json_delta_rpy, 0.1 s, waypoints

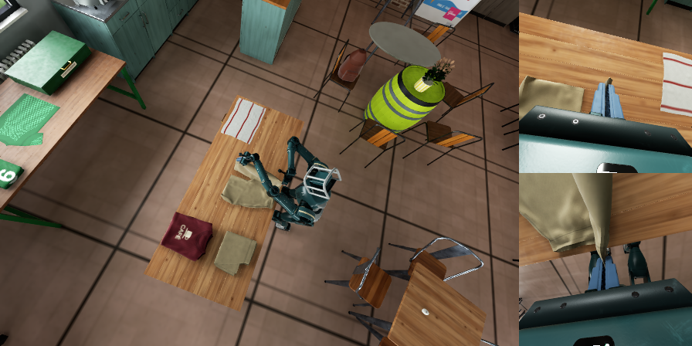R 274 -22 954, 2 10 -99, 1 -99 -10, 3. L 711 -18 1034, 61 1 -79, 1 -100 0, 4. Base. Camera 496 696 2724, 0 -37 -93, -92 -37 15

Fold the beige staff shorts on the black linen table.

{"right": {"position": {"x": -0.2, "y": 0.3, "z": -0.6}, "grip": 0.02}, "left": {"position": {"x": 0.0, "y": 0.0, "z": 0.2}, "rotation": {"roll": 0.5, "pitch": -0.1, "yaw": 0.1}, "grip": 0.05}, "base": {"forward": -0.5, "left": 17.6, "turn_left": 0.1}}
